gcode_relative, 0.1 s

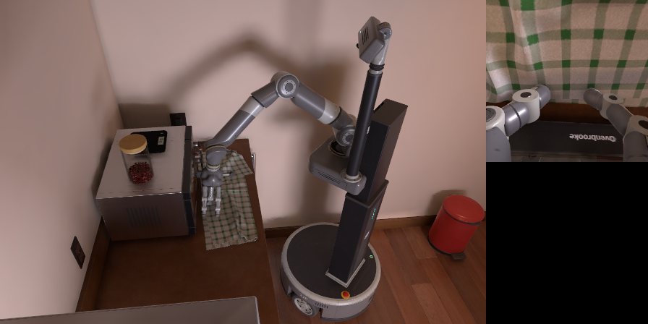R 443 552 945, 10 15 -98, -74 67 2, 39, tips 0 -32 176, 30 124 157, 0 30 178, -30 124 157. Camera -479 1373 2166, 50 -58 -64, -77 -64 -1

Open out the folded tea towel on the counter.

G91 G1 X0.0 Y0.2 Z-1.2
